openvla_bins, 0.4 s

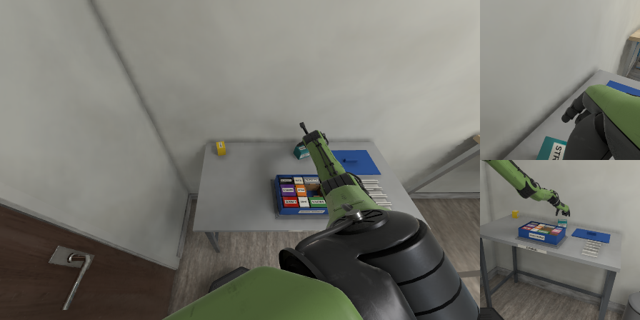R 359 -93 922, -18 16 97, 94 -28 22, 60, tips 15 -4 125, 15 98 125, 6 44 74, -10 40 66. Base. Head -25 52. Camera 778, 0 -61 -79

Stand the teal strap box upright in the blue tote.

128 140 144 128 128 128 159 128 128 128 128 128 128 128 128 128 128 128 128 128 128 128 128 128
